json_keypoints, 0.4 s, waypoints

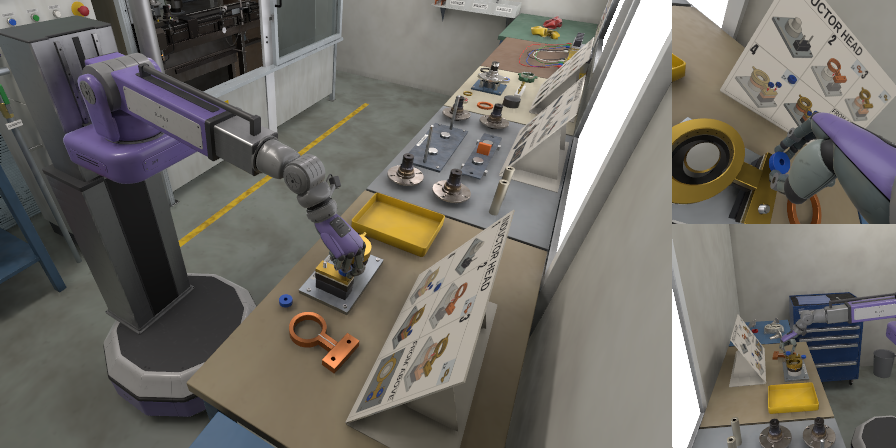R 727 -36 956, -2 -1 -100, 99 -13 -1, 21, tips 15 29 121, 24 65 123, 7 65 122, -8 29 72, -16 30 62. Camera 1012 -617 1594, -37 69 -62, 86 50 4
{"arm": {"points": [728.5, -34.9, 1075.7, 706.1, -33.6, 956.0, 747.2, -39.1, 955.4], "thumb": [14.6, 28.6, 121.5], "index": [24.3, 65.0, 122.8], "middle": [6.5, 65.2, 122.2], "ring": [-8.3, 29.4, 71.8], "little": [-16.1, 29.8, 61.8]}}

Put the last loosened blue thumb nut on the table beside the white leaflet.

{"arm": {"points": [728.3, -36.4, 1075.9, 718.1, -46.2, 956.0, 736.7, -26.5, 955.8], "thumb": [16.3, 45.0, 116.1], "index": [22.6, 54.2, 120.0], "middle": [6.2, 57.1, 119.2], "ring": [-8.2, 28.1, 66.8], "little": [-15.4, 29.5, 60.6]}}
